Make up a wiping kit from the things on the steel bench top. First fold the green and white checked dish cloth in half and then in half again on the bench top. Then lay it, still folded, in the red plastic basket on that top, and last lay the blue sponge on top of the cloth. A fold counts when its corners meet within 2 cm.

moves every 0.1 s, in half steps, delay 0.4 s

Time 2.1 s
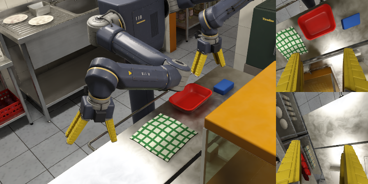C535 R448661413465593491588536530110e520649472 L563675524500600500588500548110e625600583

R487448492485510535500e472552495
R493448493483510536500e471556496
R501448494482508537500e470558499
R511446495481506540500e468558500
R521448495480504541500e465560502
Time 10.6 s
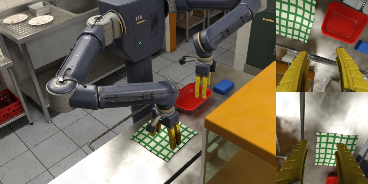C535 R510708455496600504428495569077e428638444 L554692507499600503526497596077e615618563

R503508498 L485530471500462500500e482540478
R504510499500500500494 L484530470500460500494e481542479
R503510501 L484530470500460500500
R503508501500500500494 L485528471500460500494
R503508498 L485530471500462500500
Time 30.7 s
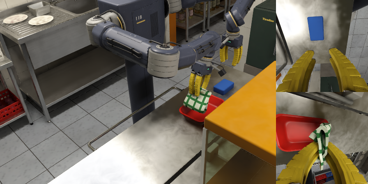C535 R549700516476594475435466432007e512625464 L603702583500600500427500569043e640626659

hold
hold
hold
hold
hold
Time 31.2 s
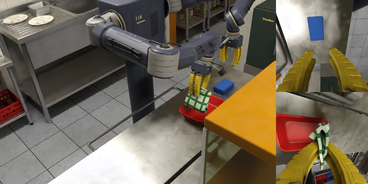C535 R549700516477594475435466432007e512625464 L603702583500600500427500569043e640626659

hold
hold
hold
hold
hold
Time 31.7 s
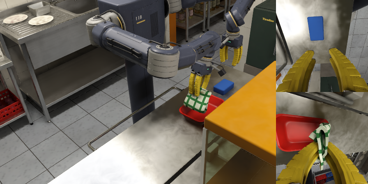C535 R549700516477594475435466432007e512625464 L603702583500600500427500568043e640626659

hold
R502530499
R504560499
R511572505
R517564515500498500500
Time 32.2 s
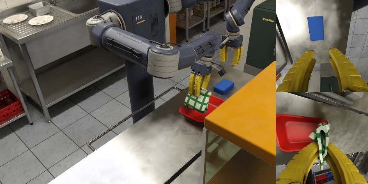C535 R549700516477594475435466432007e512625464 L603702583500600500427500569043e640626659

R525558526
R529554531
R532548532
R529544531
R524540527
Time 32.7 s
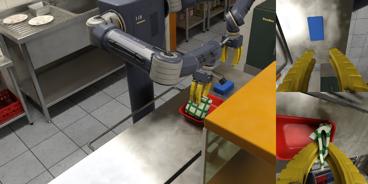C535 R552715517476594475435465432007e517637467 L603702583500600500427500568043e640626659

R519534521499500498529
R512520511
hold
hold
hold
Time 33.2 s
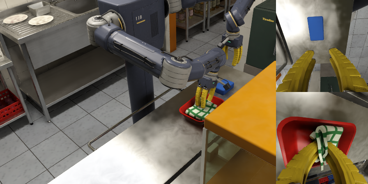C535 R559727525476594475435465432007e524645475 L603702583500600500427500568043e640626659

hold
hold
hold
hold
hold
